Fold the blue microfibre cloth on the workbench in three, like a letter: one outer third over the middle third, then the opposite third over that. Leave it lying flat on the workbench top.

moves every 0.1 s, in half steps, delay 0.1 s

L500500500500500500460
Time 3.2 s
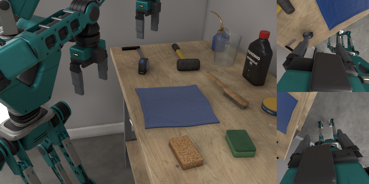C532 R465604426500600500445500416094e423564367 L508593505500600500445500416094e467555564

L497510496500494500460
L493526492497486501460
L490542489495476502460
L487554485493470501460
L486560482493466501460
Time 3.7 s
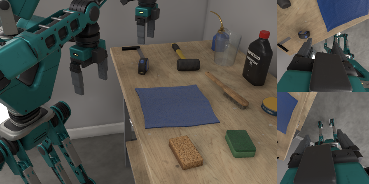C532 R465604426500600500445500416094e423564367 L507600503499600498457497410069e468557566

L484562482493466501500
L484562482493466501500
L486560482493466501500
L486560482493464501500
L486562482492464503500
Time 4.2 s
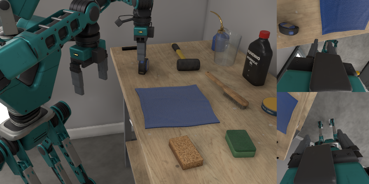C532 R465604426500600500445500416094e423564367 L503618498500600491490491401034e469566569

L487568485493470501500
L490574489496476500500
L494570493497486501500
L497560496
L498540499
